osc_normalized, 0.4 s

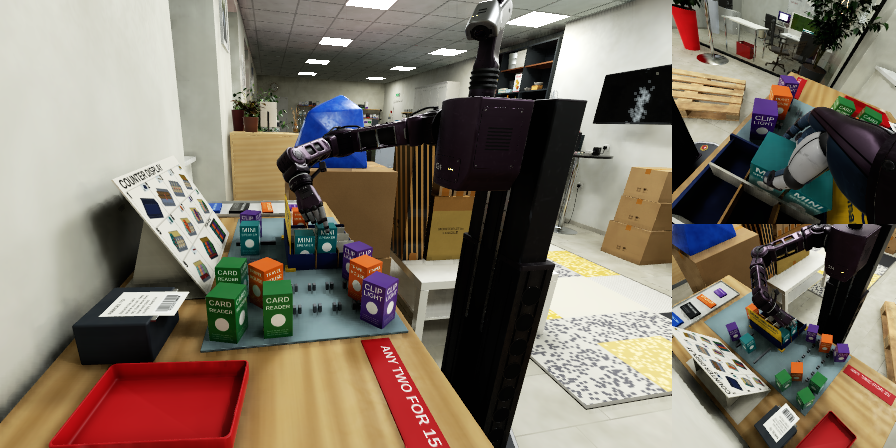R 433 -35 119, -41 1 -91, 0 100 1, 31, tips 12 10 104, 12 68 105, 5 38 53, -9 36 47, -18 35 42. Base. Camera 583 772 386, -21 -93 -30, -98 21 4

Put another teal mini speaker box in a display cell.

[-0.002, 0.000, -0.062, 0.000, 0.000, 0.000, 0.62, 0.000, 0.000, 0.000, 0.000, 0.000, 0.000, 0.000, 0.000, 0.000, 0.000, 0.000, 0.000, 0.000, 0.000, 0.000, 0.000, 0.000, 0.000]
